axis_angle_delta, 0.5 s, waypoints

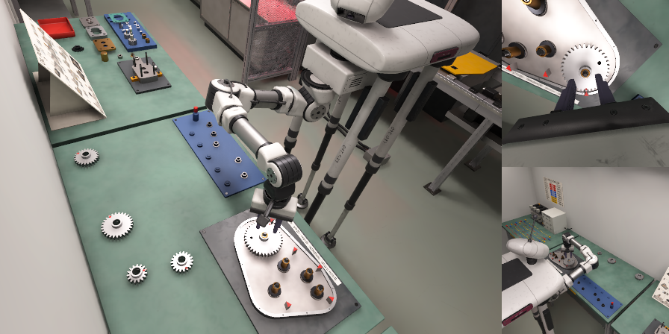R 629 314 94, 1 0 -100, 72 -70 0, 36. Base. Camera 1006 651 832, -44 -53 -72, -84 53 13

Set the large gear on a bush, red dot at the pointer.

position: 0.1 0.0 -0.1; rotation: 0.18 0.98 -0.01 0.1
base: 7.6 -2.8 0.0
